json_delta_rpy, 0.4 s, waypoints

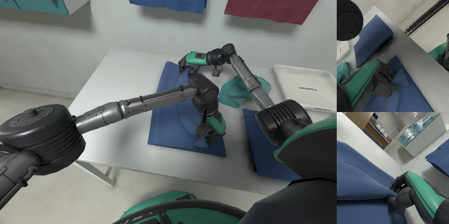R 634 -321 33, 31 20 -93, 59 73 35, 16, tips 15 33 123, 20 64 125, 4 64 125, -13 65 123, -29 66 111. L 289 -237 37, 13 23 -96, 49 83 27, 16, tips 15 -33 124, 21 -64 126, 4 -65 125, -14 -65 123, -30 -66 111. Base. Head -20 49. Camera 117 -27 508, 54 -23 -81, -34 -94 4

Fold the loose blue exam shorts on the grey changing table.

{"right": {"position": {"x": -3.3, "y": -4.8, "z": 1.7}, "rotation": {"roll": -3.5, "pitch": 2.2, "yaw": -0.1}, "grip": 0.47, "thumb": {"thumb_x": -0.4, "thumb_y": -17.1, "thumb_z": 1.3}, "index": {"index_x": 0.4, "index_y": 13.7, "index_z": 0.0}, "middle": {"middle_x": 0.1, "middle_y": 13.6, "middle_z": 0.1}, "ring": {"ring_x": 0.0, "ring_y": 12.3, "ring_z": -0.5}, "little": {"little_x": 2.0, "little_y": 12.0, "little_z": -1.3}}, "left": {"position": {"x": -2.9, "y": -4.6, "z": 1.8}, "rotation": {"roll": -3.6, "pitch": 2.0, "yaw": -0.1}, "grip": 0.47, "thumb": {"thumb_x": -0.1, "thumb_y": 17.0, "thumb_z": 0.6}, "index": {"index_x": 0.4, "index_y": -13.5, "index_z": -0.4}, "middle": {"middle_x": 0.4, "middle_y": -12.5, "middle_z": 0.1}, "ring": {"ring_x": 1.0, "ring_y": -12.2, "ring_z": -1.0}, "little": {"little_x": 1.8, "little_y": -14.0, "little_z": -1.8}}, "base": {"forward": -0.1, "left": -0.1, "turn_left": 0.0}}
